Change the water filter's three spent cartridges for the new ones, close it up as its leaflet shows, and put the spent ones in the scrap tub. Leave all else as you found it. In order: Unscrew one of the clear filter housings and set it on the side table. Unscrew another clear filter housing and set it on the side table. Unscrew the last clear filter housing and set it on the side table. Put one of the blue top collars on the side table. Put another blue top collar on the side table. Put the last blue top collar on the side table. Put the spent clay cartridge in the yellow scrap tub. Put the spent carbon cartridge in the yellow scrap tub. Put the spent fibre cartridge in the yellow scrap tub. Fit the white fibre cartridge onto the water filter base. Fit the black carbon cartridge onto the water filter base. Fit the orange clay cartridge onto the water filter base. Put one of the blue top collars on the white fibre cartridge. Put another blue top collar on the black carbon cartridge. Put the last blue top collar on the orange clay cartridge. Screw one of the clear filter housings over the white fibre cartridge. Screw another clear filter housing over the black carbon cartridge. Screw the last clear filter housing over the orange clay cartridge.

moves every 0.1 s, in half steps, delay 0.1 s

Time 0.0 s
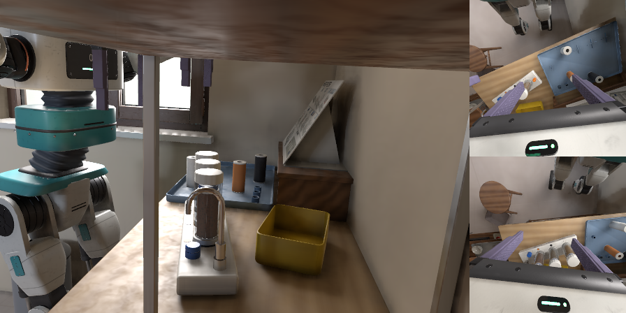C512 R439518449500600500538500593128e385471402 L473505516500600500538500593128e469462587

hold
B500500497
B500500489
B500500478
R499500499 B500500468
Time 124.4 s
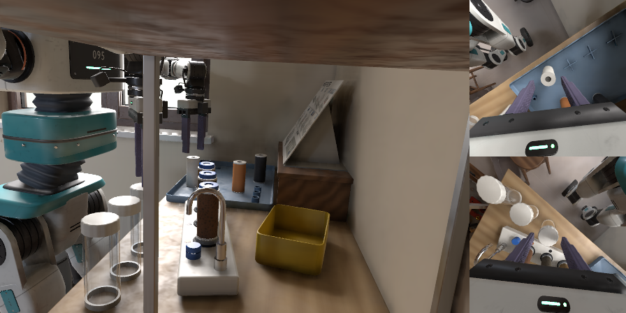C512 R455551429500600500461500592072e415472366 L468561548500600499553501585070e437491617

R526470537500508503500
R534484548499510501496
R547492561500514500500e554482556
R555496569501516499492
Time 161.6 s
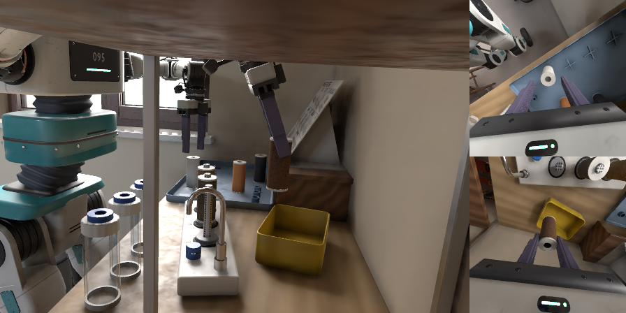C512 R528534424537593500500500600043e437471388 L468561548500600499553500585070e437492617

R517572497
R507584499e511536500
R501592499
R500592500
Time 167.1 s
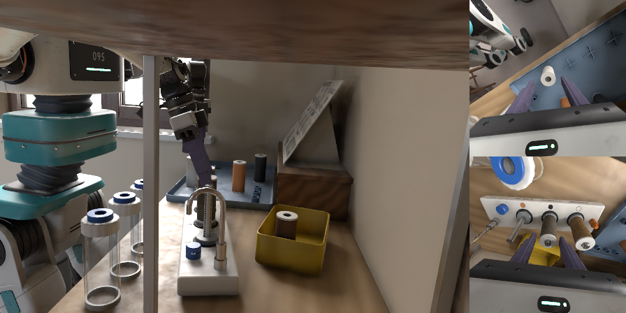C512 R489560446537593500501500600060e433473382 L468561548500600499553501585070e437491617

R500506500
hold
hold
R500500500500500500495
hold
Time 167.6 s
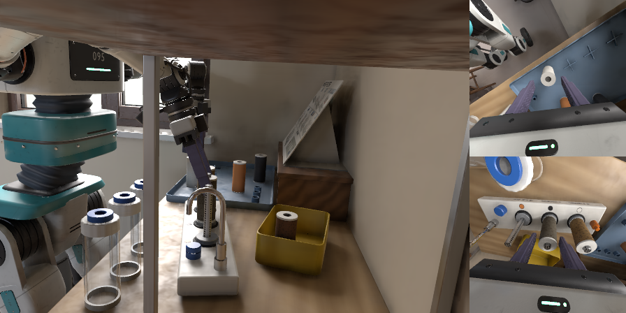C512 R489562446537593499500500600060e434474382 L468561548500600499553501585070e437491617

hold
R500500500500500500495
hold
R500500500500500500495
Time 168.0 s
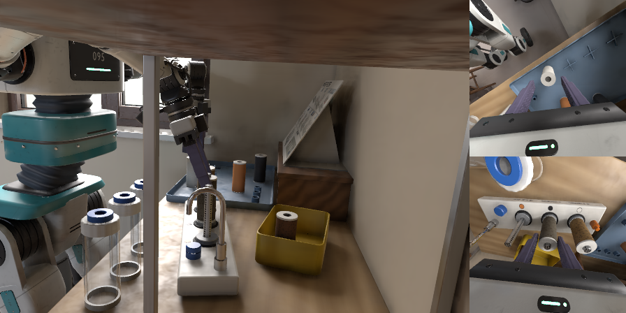C512 R489562446537593500500500600050e434474382 L468561548500600499553501585070e437491617

hold
R500500500500500500495
hold
R500500500500500500495
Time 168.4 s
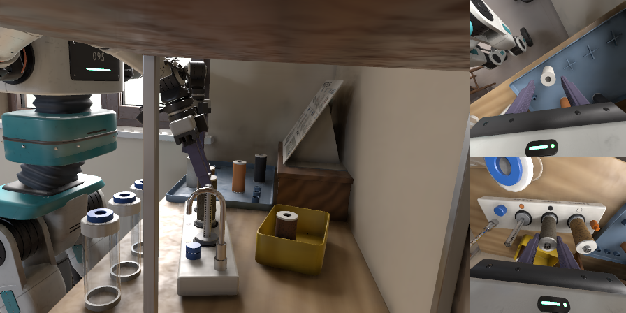C512 R489562446537593500500500600043e434474382 L468561548500600499553501585070e437491617

hold
R500500500500500500495
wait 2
R500492500
R500480500
R500466500
R500456500
R500452500e487472499
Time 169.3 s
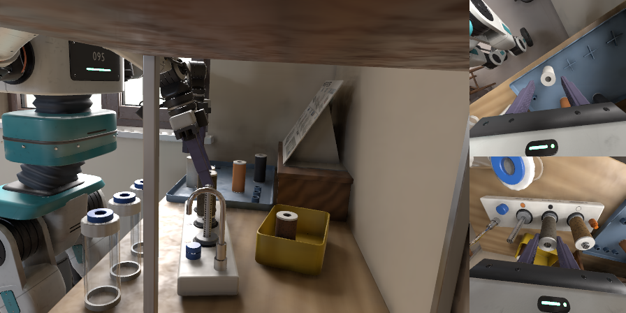C512 R489558446537593500500500600043e433472382 L468561548500600499553501585070e437491617

R500450500
R500450500
R500450500
R501450499
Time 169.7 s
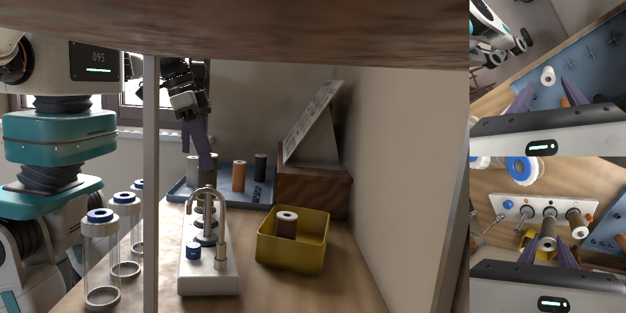C512 R489547446537593500500500600043e430467382 L468561548500600499553501585070e437492617

R501452501e489476500
R500452503
R500452503
R507460499
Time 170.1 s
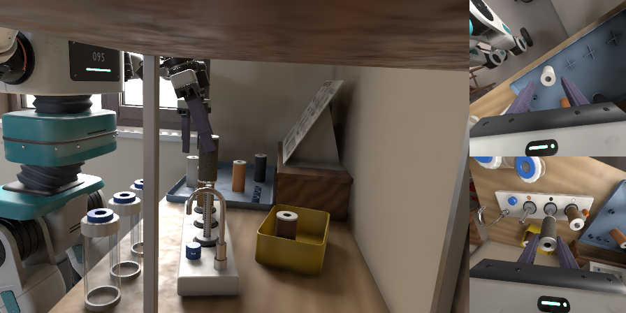C512 R489536447537593500500500600043e428462382 L468561548500600499553501585070e437492617

R516472496
R531486494
R547496493
R565500488e520508517
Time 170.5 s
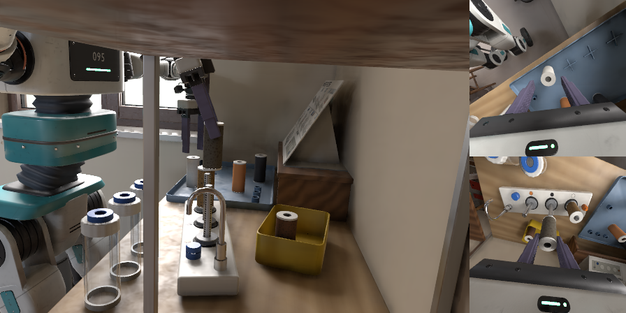C512 R492530446537593500500500600043e428461383 L468561548500600499553500585070e437492617

R581500487
R590500486
R596502485e534520537
R596506485
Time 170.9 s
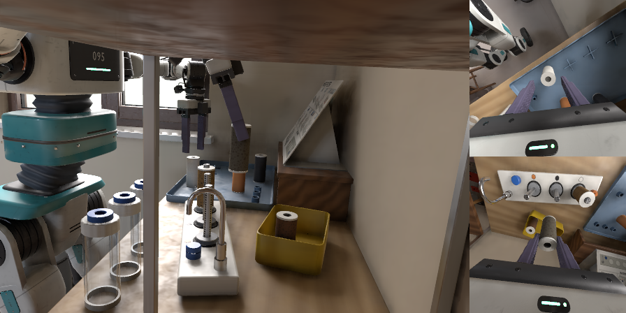C512 R509530443536593500500500600043e434464388 L468561548500600499553500585070e437491617

R592510487
R582516491
R569524493
R552538493e521528532
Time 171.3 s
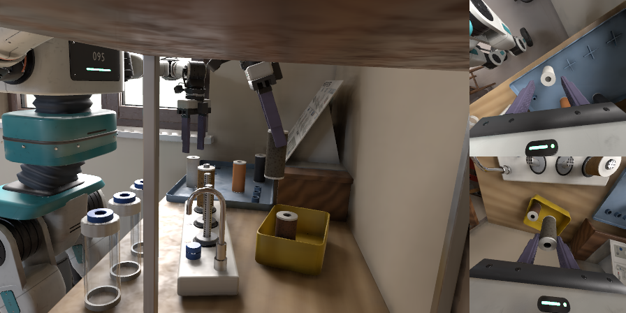C512 R529533440536593500500500600043e442470398 L468561548500600499553500585070e437491617

R538552493
R521570496
R510584499
R503594500e507542499
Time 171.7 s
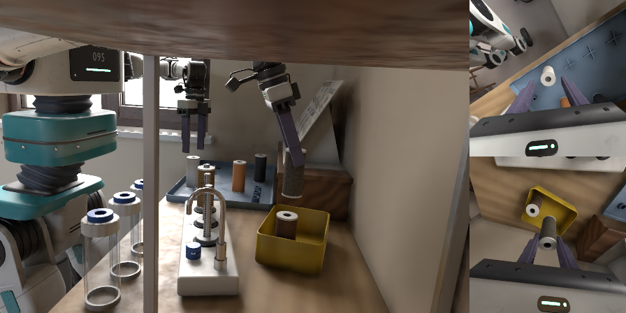C512 R537544439537593500500500600043e446478403 L468561548500600499553500585070e437492617

R501594501
R500586503
R500574503
R500554500
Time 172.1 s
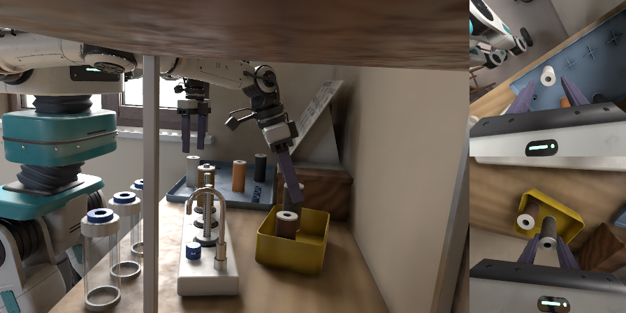C512 R538564439537593500500500600043e448488404 L468561548500600499553500585070e437492617

R500536500e501514504
R500522500
R500514500
R500506500
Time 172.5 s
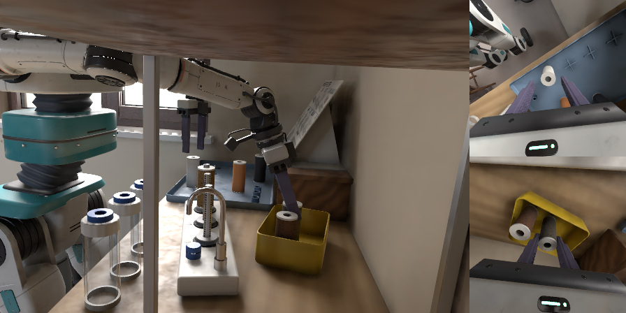C512 R538573439537593500500500600043e448492405 L468561548500600499553501585070e437491617

hold
hold
R500504500500500500515
R500502500500500500511
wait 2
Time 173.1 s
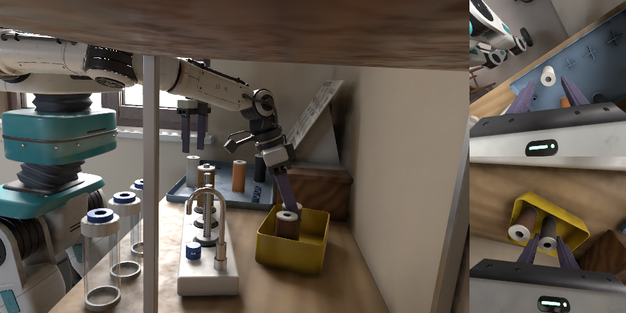C512 R538574439537593500500500600054e448493405 L468561548500600499553501585070e437491617

hold
hold
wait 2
R501492499
R501480499
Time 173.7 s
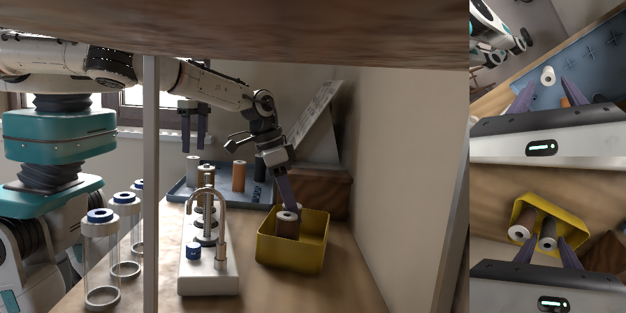C512 R538574439537593500500500600054e448493405 L468561548500600499553501585070e437491617

R500466497
R500456500
R497440500
R494428500e494458492
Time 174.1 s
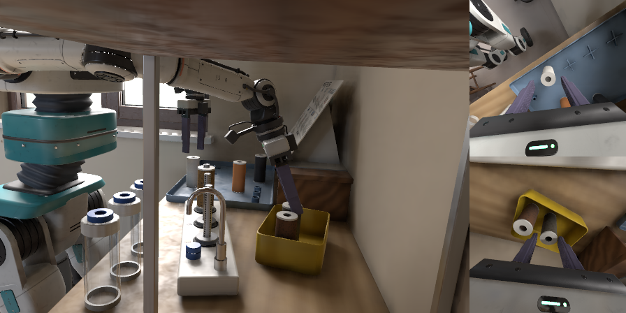C512 R538567439537593500500500600054e448489404 L468561548500600499553501585070e437491617

R487424504
R482428513501500501506
R472442520
R458458526e486460486
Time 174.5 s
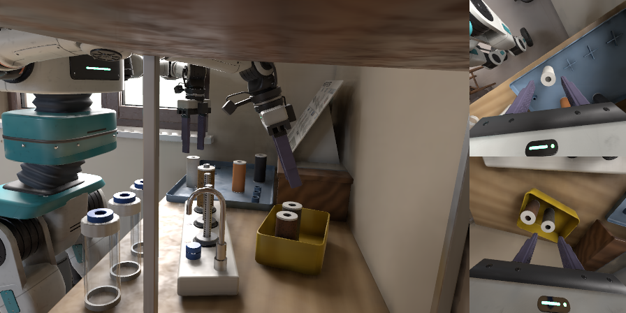C512 R536551440537593500500500600054e446480402 L468561548500600499553501585070e437491617

R444472531
R434482538
R424492543
R420496547e486472489
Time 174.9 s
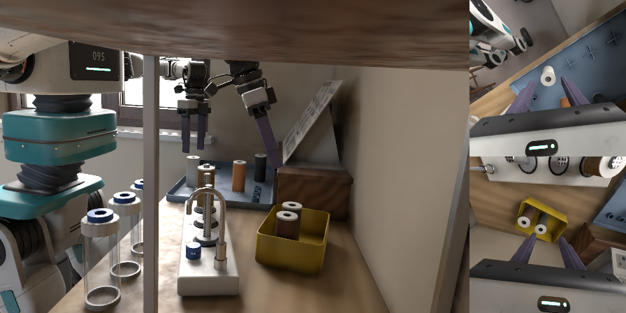C512 R524544447538593500500500600060e443473398 L468561548500600499553501585070e437491617

R418498548
R417500547
R420500544
R424502543e496478510
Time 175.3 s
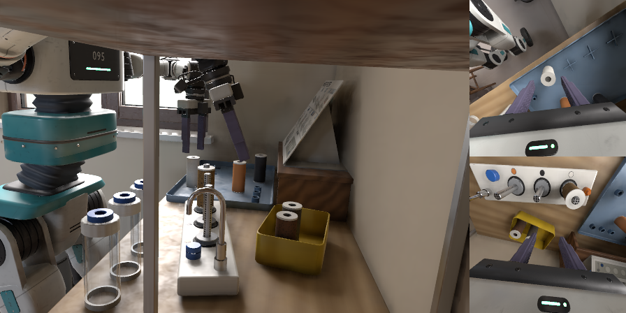C512 R506544458538593500500500600060e440467396 L468561548500600499553501585070e437491617

R434504541
R442508536
R456520527
R470534519
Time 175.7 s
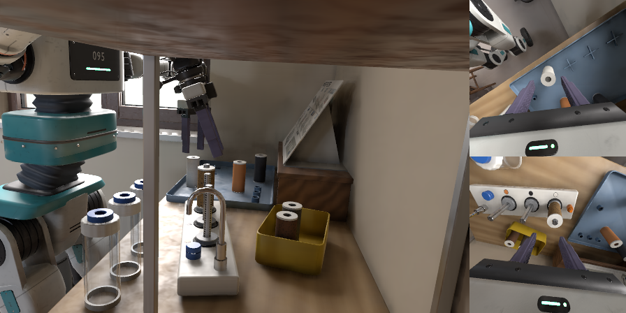C512 R491544466538593500501500600060e440463398 L468561548500600499553501585070e437491617

R483546511
R493548507e513516513
R499540504
R501526501
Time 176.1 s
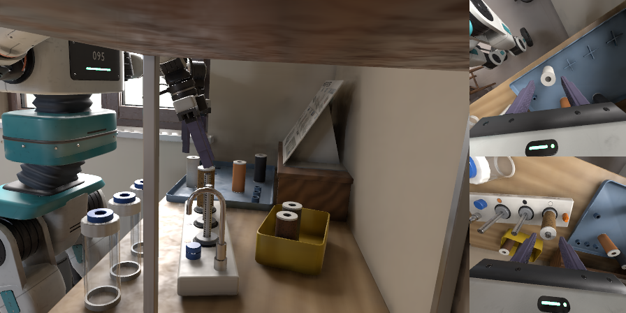C512 R487553469537593500501500600060e442467401 L468561548500600499553500585070e437491617

hold
R500502500
hold
hold
R500504497
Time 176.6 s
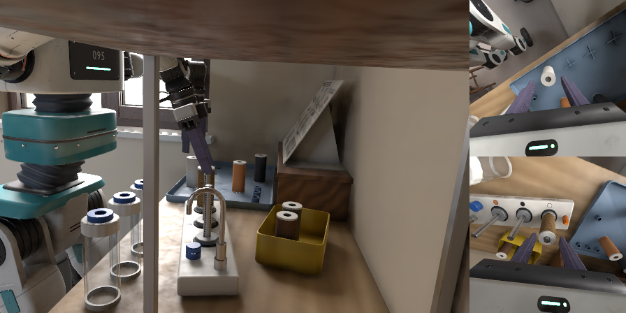C512 R487557469537593500500500600060e443468401 L468561548500600499553501585070e437491617

R500510497
R500518497
R499524496
R500520497
